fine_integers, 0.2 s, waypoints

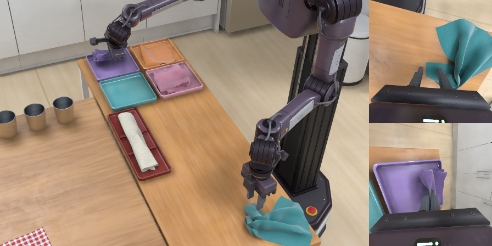R 541 -467 60, 2 -57 -82, -3 -82 57, 3. L 382 398 39, 0 0 -100, -12 99 -1, 38. Base. Camera 1067 1300 1339, -33 -67 -67, -91 42 3
54127,-46696,5958,25361,-317,310,250,38224,39834,3858,-1808,31340,-78,3787,0,0,0

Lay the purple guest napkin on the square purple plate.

54054,-43923,4315,25567,-320,379,272,38229,39912,3811,-1725,31359,-102,3769,6,-2,-1
